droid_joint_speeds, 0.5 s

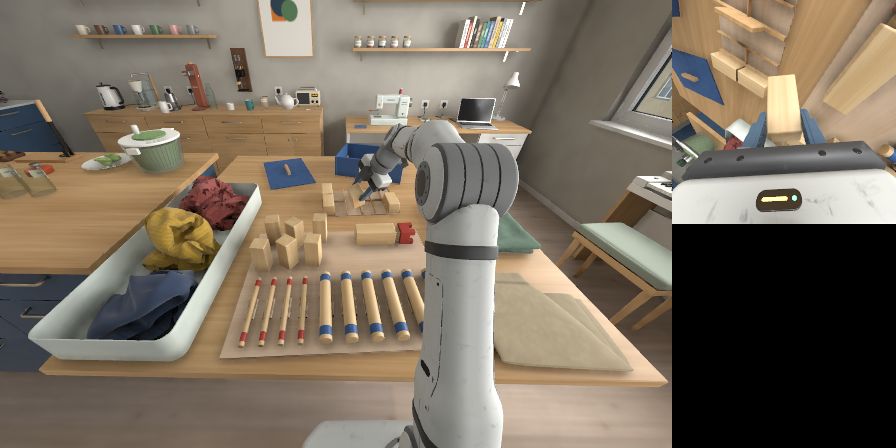R joints 2 28 77 30 58 44, 722 66 1012, 33 41 -85, -77 -41 -49, 45. Torso joints 361. Base. Head 0 37. Camera 11 149 1407, 80 -1 -60, -1 -100 0

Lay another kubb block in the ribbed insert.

[0.08, 0.28, -0.39, -0.18, -0.40, -0.99, 0.68, 0.000, 0.000, 0.000, 0.000, 0.00, 0.00]
